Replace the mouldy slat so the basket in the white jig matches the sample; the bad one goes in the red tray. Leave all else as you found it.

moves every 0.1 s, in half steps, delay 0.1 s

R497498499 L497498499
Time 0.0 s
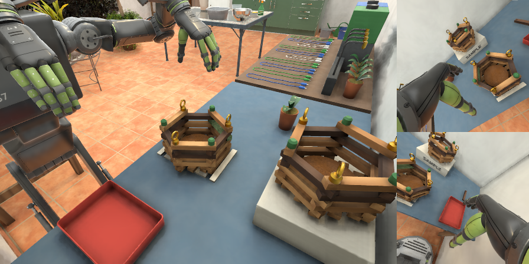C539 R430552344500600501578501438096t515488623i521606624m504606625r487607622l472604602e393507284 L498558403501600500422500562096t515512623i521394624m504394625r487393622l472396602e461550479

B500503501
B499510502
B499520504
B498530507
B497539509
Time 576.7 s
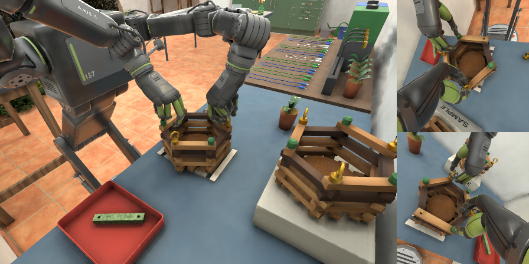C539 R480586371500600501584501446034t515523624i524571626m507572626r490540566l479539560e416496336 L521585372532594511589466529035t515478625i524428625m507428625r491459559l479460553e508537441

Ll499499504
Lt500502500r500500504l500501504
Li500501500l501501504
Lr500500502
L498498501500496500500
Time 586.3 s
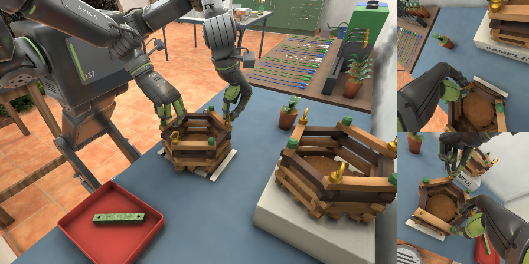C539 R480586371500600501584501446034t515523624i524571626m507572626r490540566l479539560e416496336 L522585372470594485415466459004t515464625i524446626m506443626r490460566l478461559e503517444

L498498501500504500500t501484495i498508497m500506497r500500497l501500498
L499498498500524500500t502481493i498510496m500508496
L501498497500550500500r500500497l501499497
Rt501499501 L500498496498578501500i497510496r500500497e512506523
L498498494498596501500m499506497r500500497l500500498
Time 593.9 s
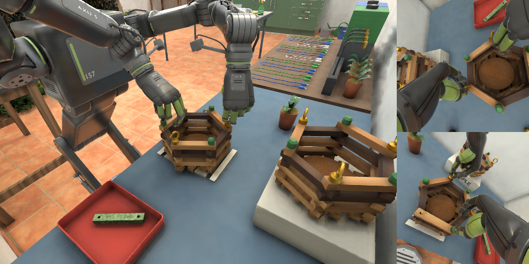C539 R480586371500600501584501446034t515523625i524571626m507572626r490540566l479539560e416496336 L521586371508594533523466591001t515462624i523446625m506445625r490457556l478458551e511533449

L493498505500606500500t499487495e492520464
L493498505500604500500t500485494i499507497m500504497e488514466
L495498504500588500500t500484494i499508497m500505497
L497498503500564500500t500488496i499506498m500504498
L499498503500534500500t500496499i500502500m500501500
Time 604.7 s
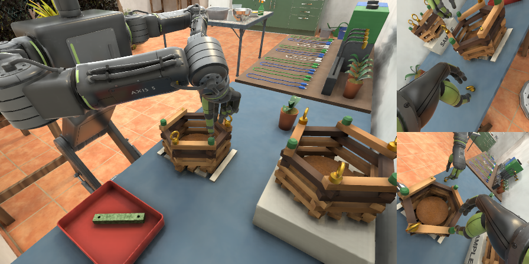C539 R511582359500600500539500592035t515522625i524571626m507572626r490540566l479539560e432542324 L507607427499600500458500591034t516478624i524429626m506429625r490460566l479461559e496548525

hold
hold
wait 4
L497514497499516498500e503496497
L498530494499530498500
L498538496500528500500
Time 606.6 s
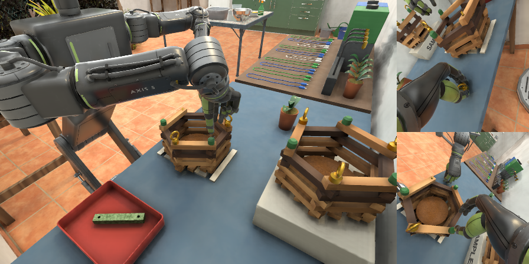C539 R511582358500600500539500592035t515522625i524571626m507572626r490540566l479539560e431541324 L507619426500600500476500597011t515468625i524443626m506440626r490460566l479461559e497550523

Lt501489496i499504498m500504497r500500497l500500497
hold
Lt501490497i499505498m500505498r500500497l501500497
L497494499m500506498r500500497
L497478499r500500497l501499498
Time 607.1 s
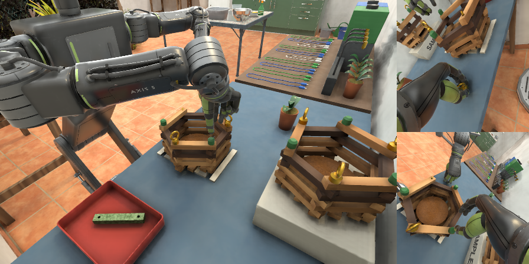C539 R511582358500600500539500592035t515522625i524571626m507572626r490540566l479539560e431541324 L507619426500600500476500597009t516466624i524444625m506440625r490460562l479461556e497549523

L497458499
L497444497t500491497i499504499r500500497l500500498
L493434494500498500500
L487422484500492500500r500499497l500500498
L479412470500486500500e517472478
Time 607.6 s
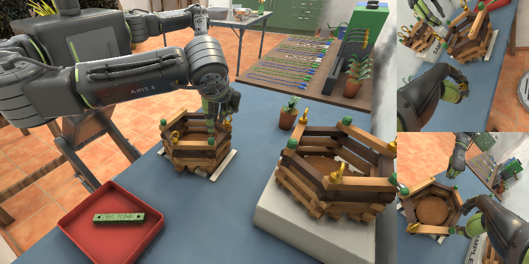C539 R511582359500600500539500592035t515522625i524571626m507572626r490540566l479539560e431541324 L506603424500600500473500596009t515466624i524444625m506440625r490460558l479460553e497546524

L469408456502482499500e531458455
L462412444502478499500r499499499l500499499
L450436425502478499500
L442462411500478500500
L442478411500480500500r500498499l500499499e541452367
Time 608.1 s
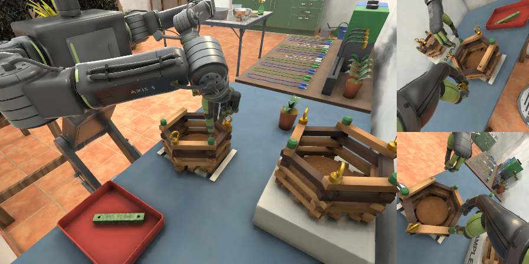C539 R511582358500600500539500592035t515522625i524571626m507572626r490540566l479539560e431542324 L494584407500600500455500589009t515466624i524444625m506440625r490459556l478459551e509534501

L449488421500484500500e525460375
L463504446500488500500e514478412
L479514474e506500452
L491512493e504508483
hold
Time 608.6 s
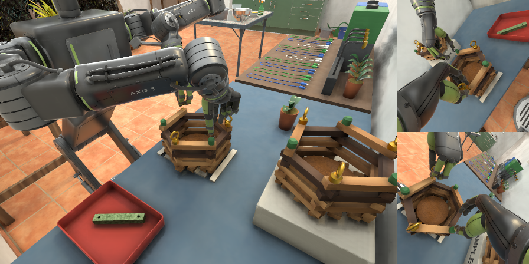C539 R511582358500600500539500592035t515522625i524571626m507572626r490540566l479539560e431542324 L486585394500600500447500585009t515466624i524444625m506440625r490457556l478458550e512529481

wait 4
R496498502
hold
hold
hold
L497500499
L497504499500498500500
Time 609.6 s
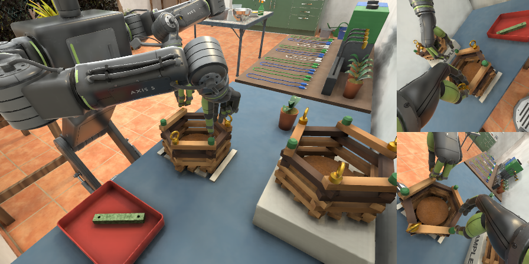C539 R511582358500600500539500592035t515522625i524571626m507572626r490540566l479539560e431542324 L486585394500600500447500585009t515466624i524444625m506440625r490457556l478458550e513529481

L497508499
L496510502
L496510502
L498508501
L497506499
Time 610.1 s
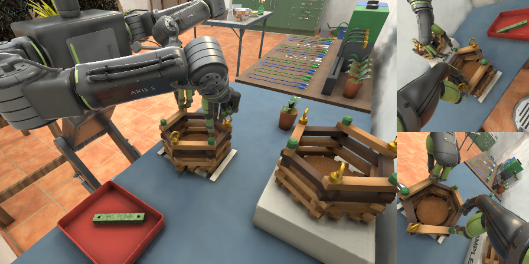C539 R511582358500600500539500592035t515522625i524571626m507572626r490540566l479539560e431542324 L486588394500600500447500585009t515466624i524444625m506440625r490457556l478458550e513531481

L497506499
L498506501
L498506501
L498498501
hold
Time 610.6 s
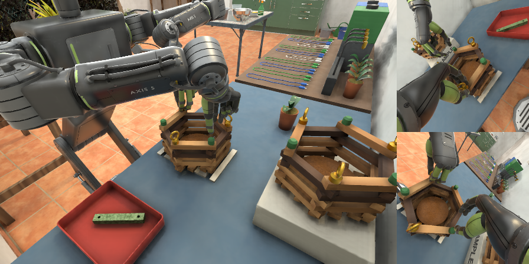C539 R511582358500600500539500592035t515522625i524571626m507572626r490540566l479539560e431542324 L486590394500600500447500585009t516466624i524444625m506440625r490457556l478458550e513531480

hold
hold
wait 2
R499508498 Lt500494498i499502499m500504498
R499518498 Lt500499500i500501500m500501500
R499520498 Lt500502500i500499500m500499500
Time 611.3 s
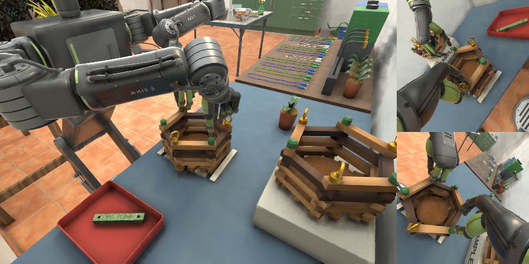C539 R511584358500600500539500592035t515522625i524571626m507572626r490540566l479539560e432543324 L486590394500600500447500585010t516466624i524443625m506440625r490457556l478458550e513531480

R497514499 L498496501t500503500i500497500m500496500
R498512501 L497488503t500506500i500491500m500493500r500501501l500500501
R498514501 L500478504505500502500t500511500i500484499m500489499r500502504l500501503
L504478500522500513500t500507501m500492500l501503504
Rt499501499 L508484493537500522500t500504500i500494500m500496500r500501507l500501504
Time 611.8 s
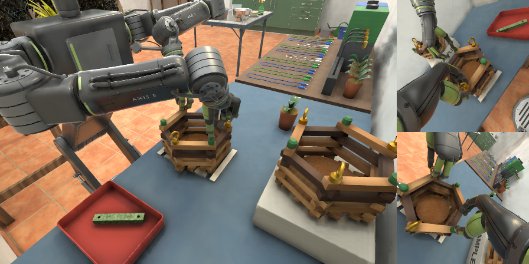C539 R511586358500600499539500592035t515521625i524571626m507572626r490540566l479539560e432544324 L486587395498600504447496584030t515476624i524431625m506430625r490459558l478459553e513528479

Rt500502499 L504488490538500524500l500500502
L501488491529500518500t500493500i499504501m500505500r500501506l501500505
Rt499502500 L498492496517500510500t500495500i499504500
Lt500496500i500505500m500505500
Lt500496500i500505500m500505500
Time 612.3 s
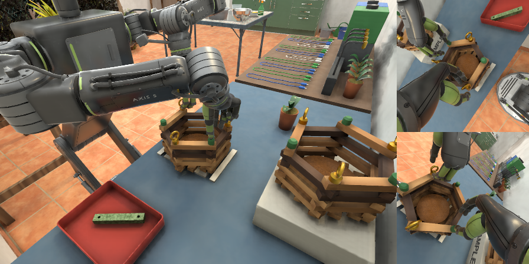C539 R511586358500600499539501592034t516522624i524571626m507572626r490540566l479539560e432544325 L487584394482594529450466579026t515473624i523431625m506433625r490460566l479461559e512526471

Li500505500m500505500
L500498500t499496500i500505500m500505500
Rt498502501 Lt499496500i500505500m500505500
Rt498503501 Lt500496500i500505500m500505500
Lt500496500i500506500m500505500
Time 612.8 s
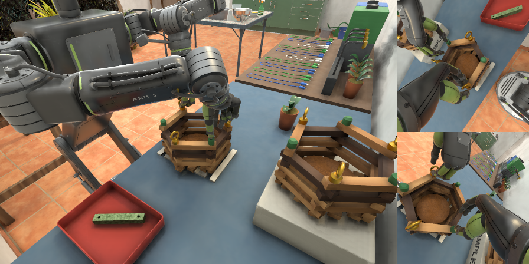C539 R511586358500600499539501592035t515522624i524571626m507572626r490540566l479539560e432544324 L487584394482594529450466579012t515467624i524439626m506440625r490460567l479461559e512526471

Lt500496500i500501500m500505500
Lt500496500m500500499
Lt500496500m500499499
Lt500496500
Lt500495500
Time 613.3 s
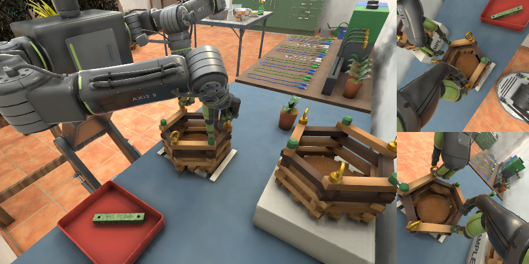C539 R511586358500600499539501592034t515522625i524571626m507572626r490540566l479539560e432544325 L487584394482594529450466579005t515461625i524439626m506442625r490460567l479461559e512526471

R498514501 Lt500497499i500504499m500502499r500500499
Rt498502499 Lt501491496i499507498m500505498r500500498l500500498
Lt502485494i498510497m499508497r500500497
Lt501485494m499508497r500500497l501500497
Lt501485494i499509497r500500497
Lr500500497l501500498
Lr500500497l500500498
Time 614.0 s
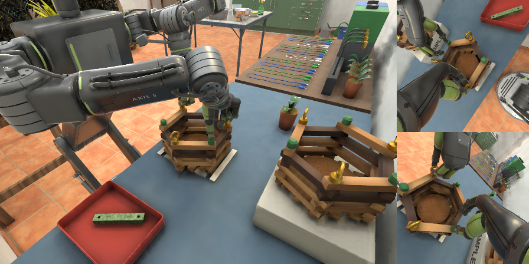C539 R511586358500600499539501592034t515522624i524571626m507572626r490540566l479539560e432544324 L487584394482594529450466579002t516459624i524441625m506443625r490460562l479461556e512526471

Lr500500497l500500498
hold
Lr500499497l500499498
hold
hold
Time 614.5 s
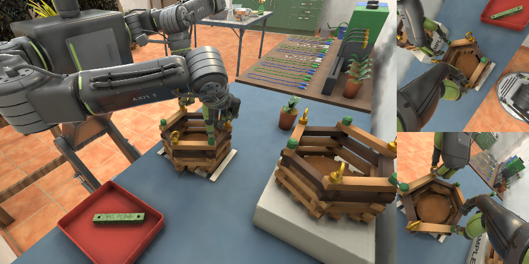C539 R511586358500600499539501592034t515522624i524571626m507572626r490540566l479539560e432544324 L487584394482594529450466579002t516459624i524441625m506443625r490460558l479460553e512526471

Lr500499499l500499499
Rt497502501
hold
Lr499499499l500499499
hold
L498498501500504500500
Rt497502499 L497498499500526500500i498509497r500498499
L496498500500556500500
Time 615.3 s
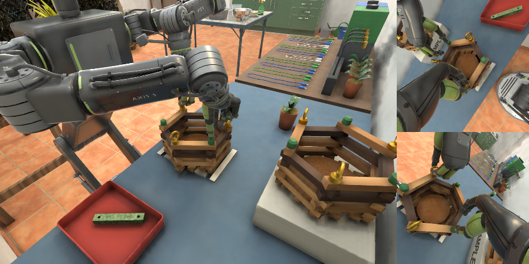C539 R511586358500600499539501592034t515522625i524571626m507572626r490540566l479539560e432544324 L487584394484594529453467581001t516459624i524441625m506443625r490458556l478458551e513527472

L494498500501584502500e505520502
L492498501501606502500
L492498501500616500500
L491498504498616501500e504524483
L491498506501616502500
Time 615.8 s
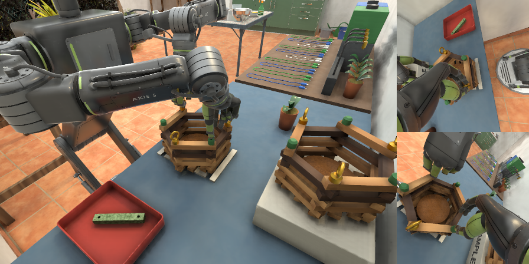C539 R511586358500600499539501592034t515522624i524571626m507572626r490540566l479539560e432544324 L487584394513594531534466588001t515459624i524442625m506444625r490457556l478458551e514533470

L493498505500614500500
L496498506500596500500
L496496506500572500500t501488496i499506498m500505498
L497498503500540500500t500496498i500502499m500502499e498500486
Lt500501500i500499500m500499500
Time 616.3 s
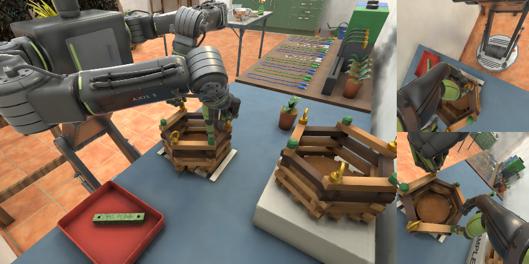C539 R511586358500600499539501592034t515522624i524571626m507572626r490540566l479539560e432544324 L487584394532594510589467531002t515460624i523442625m506445625r490457556l478458551e514538464

Lt500502500i500496500m500496500
Lt500504500i500495500m500494500
Lt501518500i500484500m500484501r500502504l501502503
L500498500t501525499i500482500m500480501l500501503
Lt500519500r500502507l501502505
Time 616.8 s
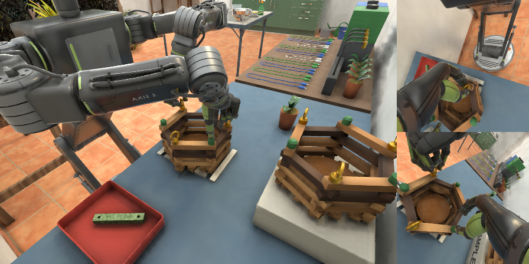C539 R511586358500600499539501592034t515522624i524571626m507572626r490540566l479539560e432544324 L486584394532594510590466529026t515473625i524430626m506432625r490458558l478459552e514538464

Lt500508500r500500504l500501503
Li500499500r500500504
Lr500500502l500500502
Lr500500502
Rt498502500 L500500500500496500500r500500502
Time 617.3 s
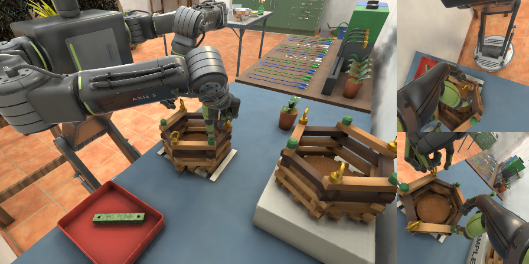C539 R511586358500600499539501592034t515522624i524571626m507572626r490540566l479539560e432544324 L486584394532594510590466529050t515486624i524421625m506421626r490459564l478460557e514537464

L499500498502476499500l500500502
L499500498502450499500r500501501
L501500497500424500500
L503498497500404500500l501501501e499480529
L505498496500396500500
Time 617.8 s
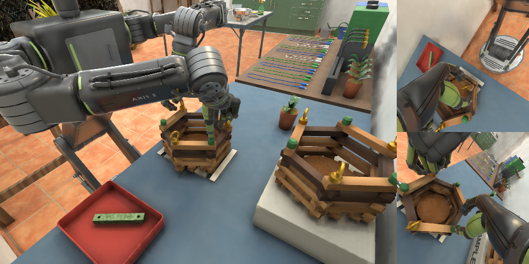C539 R511586358500600499539501592034t515522624i524571626m507572626r490540566l479539560e432544324 L486585394525594524568466565049t515486625i524421625m506421626r490460566l478460559e514535468

L506498498500394500500
L504500498500394500500
L504500500500394500500e492468507
L504498500500394500500
L505498502500394500500
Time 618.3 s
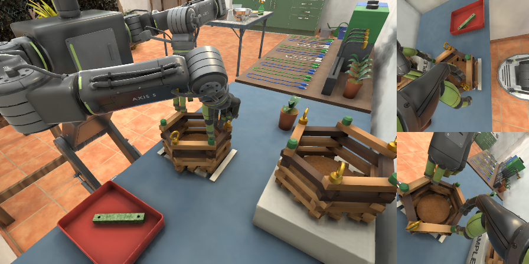C539 R511586358500600499539501592034t515522624i524571626m507572626r490540566l479539560e432544324 L487585394493594533481466592049t515486625i524421625m506421626r490460566l479461560e513527472

L505498502502392499500e491472484
L504498505502392499500t500495500i500505500m500505500
L502498506501394497500e489472474
L502500506502394499500t500495500i500505500m500505500
L502498506500394500500t500496500i500505500m500506500e486474467
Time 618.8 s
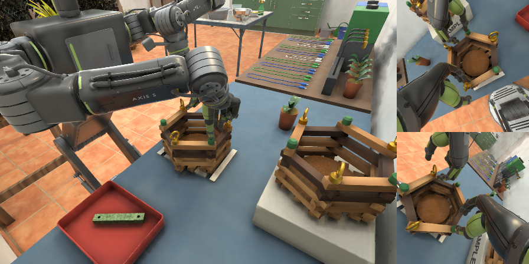C539 R511586358500600499539501592034t515522624i524571626m507572626r490540566l479539560e432544324 L487584394468594512412466532041t515482625i524425625m506425626r490460566l479461560e510520466

L500498506502398499500t500496500i500505500m500506500
L500498504502414499500t500496500i500505500m500506500
L497500503500436500500t500495500i500505500m500506500
L499498503500464500500t500495500i500505500m500506500
Lt500495500i500505500m500506500
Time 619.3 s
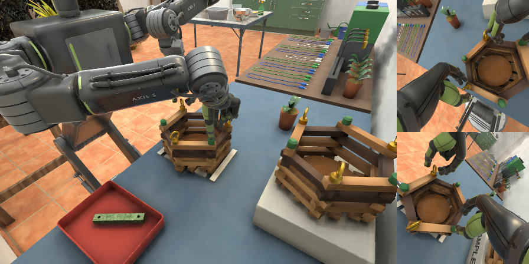C539 R511586358500600499539501592034t515523624i524571626m507572626r490540566l479539560e432544324 L487584394469594486415466460026t515475625i524433626m506435626r490460566l479461560e508517460

Lt500495500i500505500m500506500
Lt500495500i500505500m500506500
Lt499495500i500506500m500506500
Lt499495500i500506500m500506500
Lt500494500i500506500m500506500
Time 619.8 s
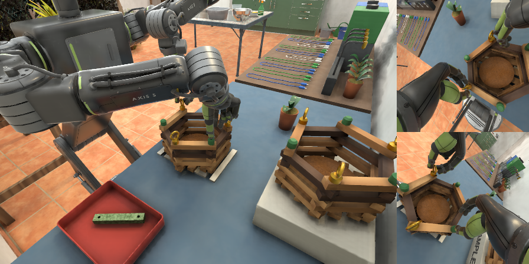C539 R511586358500600499539501592034t515522624i524571626m507572626r490540566l479539560e432544325 L487584394469594485416466459010t515468625i524441626m506444626r490460566l479461560e508517460

Lt500494500i500506500m500501499
Lt500494500i500506500
Lt501493497i499503498m500506497l500500499
Lt501489496i498505497m500509497r500500497l500500497
Lt501488495i498506497m499509497l501500497
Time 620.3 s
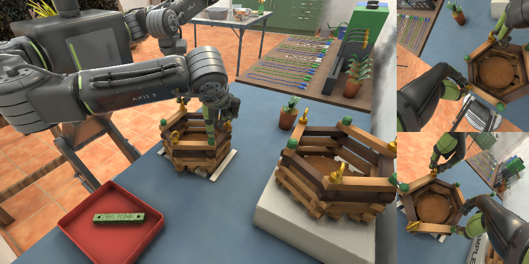C539 R511586358500600499539501592034t515522624i524571626m507572626r490540566l479539560e432544324 L487584394469594485416466459003t515464625i524446626m507445626r490460566l479461559e508517460

L498500501500504500500i499505498r500500497
L499498498500524500500r500500497l501499497
L498498496500550500500r500500497e503502514
L500498494498578501500t501486495i499506497r500500497l500500498
L500498494498596501500t500485495i498508497m500508496r500500497l500500498
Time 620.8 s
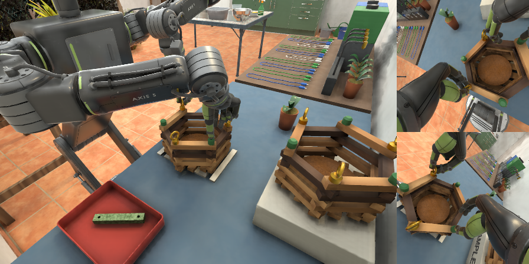C539 R511586358500600499539501592034t515522624i524571626m507572626r490540566l479539560e432544324 L487584394467594494407466483002t516463624i523446626m506447626r490460561l479460555e509518463

L497498493498604501500t500483494l500500498e511520532
L495498493498608501500r500499498l500499498e508518531
L493498494499608503500t500484494
Rt498503501 L491500495499608503500i499509496r499499499l500499499
L490500496498606501500
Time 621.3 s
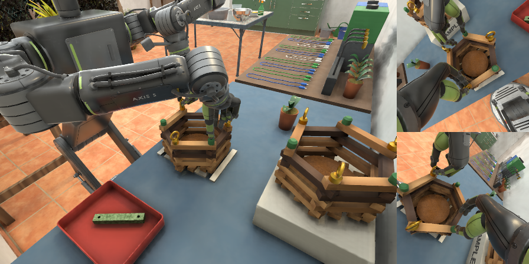C539 R511586358500600499539501592034t515522624i524571626m507572626r490540566l479539560e432544324 L488584394477594525435466568001t516462624i523446626m507447626r491459558l479460552e512525470

Rt498503500 L488498498498606501500t499484494m499509496r500499499l500499499e508528510
L487498501501608502500e507526501
L488498503501608502500e507528495
L489498505499606503500r499499499e506530487
L490498506501606502500e506528483
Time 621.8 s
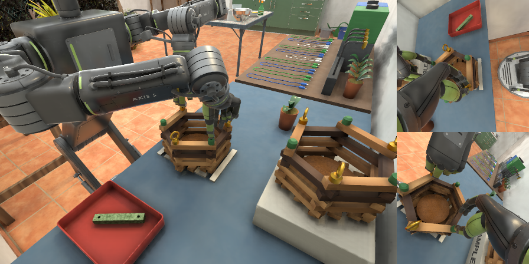C539 R511586358500600499539501592033t515523625i524571626m507572626r490540566l479539560e432544324 L487585393510594533523466591001t515463624i524446625m506447626r490459557l478459551e514532470

L490498508501606502500e503522475
Rt497502499 L493498509501604502500
L495498509501586502500
L497498508503566501500t500488496i499506498m499507497r500499500
Rt498501500 L499498507502536499500t500496499i500502499m500502499
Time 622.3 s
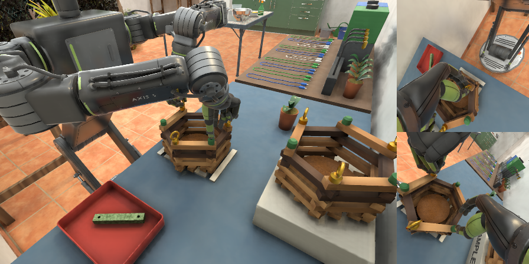C539 R511586358500600499539501592033t515523624i524571626m507572626r490540566l479539560e432544324 L486585393531594513586467539001t515463624i524446625m506447626r490458556l478458551e514538464

L500498504502512499500t500501500i500499500m500499500r500501500
L500498504t500503500i500497500m500496500r500501500
Lt500504500i500495500m500495500
Lt500516499i500484499m500481499r500500503l500500503
Lt500520500i500476500m500477500r500501504l500501503
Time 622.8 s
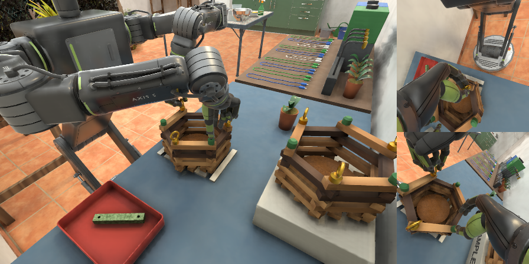C539 R511586358500600499539501592034t515522624i524571626m507572626r490540566l479539560e432544324 L486585394532594510590466529011t515468625i524441625m506442626r490458556l478459551e514538463

Li500482500r500501507l501502506
Lt500507500i500492500m500492500
Lr500500504l500500503
Lr500500502l500500502
Lr500500502
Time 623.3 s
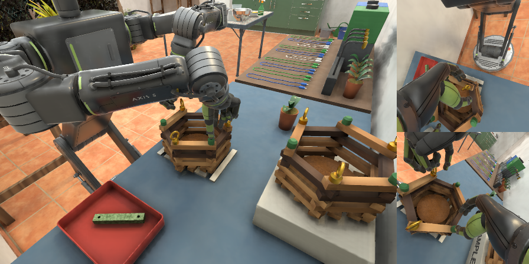C539 R511586358500600499539501592034t515522624i524571626m507572626r490540566l479539560e432544324 L486585394532594510589466529049t515485624i524421625m506421626r490460565l478460558e514538463

L500498500500496500500
L500498500500476500500l501500501
L502498499500450500500e500488515
L503500497500422500500
L503500497500404500500
